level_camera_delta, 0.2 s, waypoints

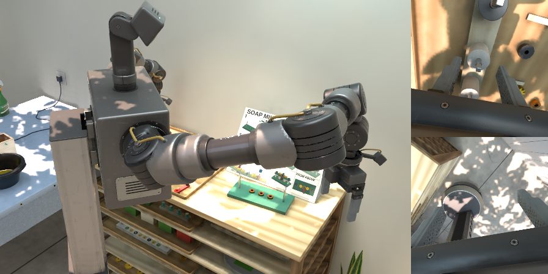R 354 656 869, 0 100 0, 30 0 -95, 110. L -243 937 1884, 0 100 0, -56 0 -83, 54. Base. Camera 1029, 1 47 88, 100 -2 0

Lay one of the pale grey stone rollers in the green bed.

R500500500 L502512500 B500500500
